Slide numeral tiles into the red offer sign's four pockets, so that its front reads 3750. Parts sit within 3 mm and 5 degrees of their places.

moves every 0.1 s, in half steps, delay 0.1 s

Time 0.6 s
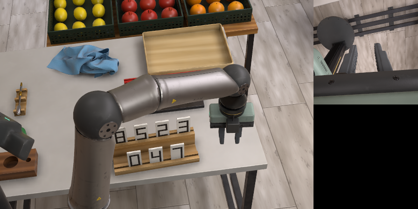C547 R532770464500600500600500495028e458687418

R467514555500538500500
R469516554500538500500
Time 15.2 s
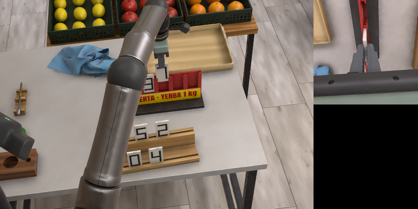C547 R488790560502600500510500401005e469715473

R502540501
R502526501
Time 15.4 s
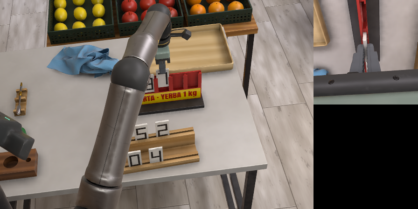C547 R489796560500600500510500401005e471717474

R500514500
R500504500501500498500
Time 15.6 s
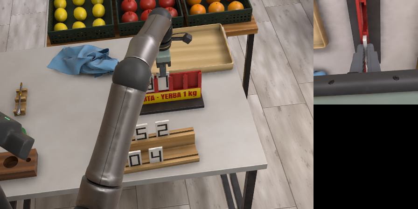C547 R489799560500600500510500401005e471718475

R500502500
hold
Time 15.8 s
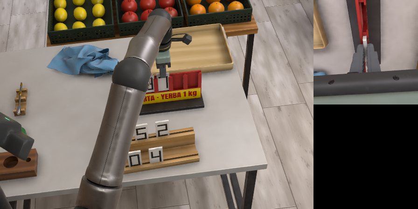C547 R489799560500600500510500401005e471717475

hold
R500502500500500500523
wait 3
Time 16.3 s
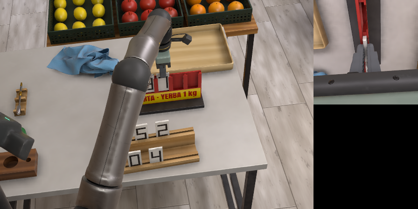C547 R489799560500600500510500401005e471717475

hold
hold
